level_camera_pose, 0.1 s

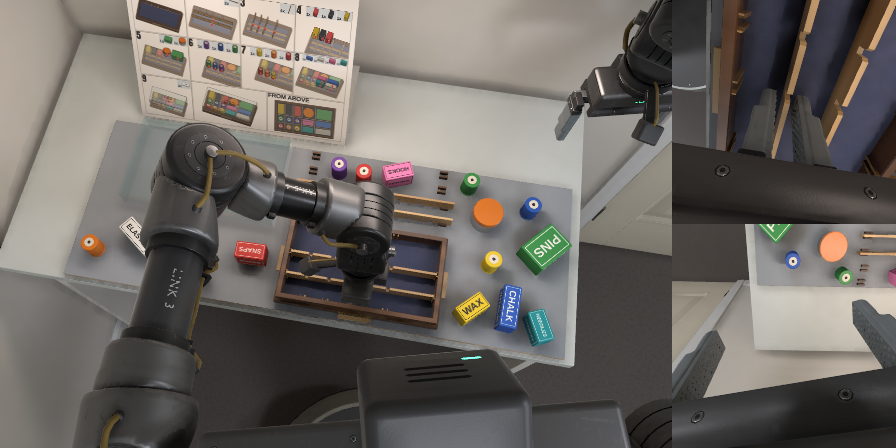R 371 781 441, 0 100 0, -100 0 -8, 110. L 29 1078 293, 0 100 0, 17 0 98, 15. Base. Camera 1113, -1 93 36, 100 1 0
R593695360500600500400500492110 L507770323500600500517500598015 B500500500

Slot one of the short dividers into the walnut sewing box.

L507769323
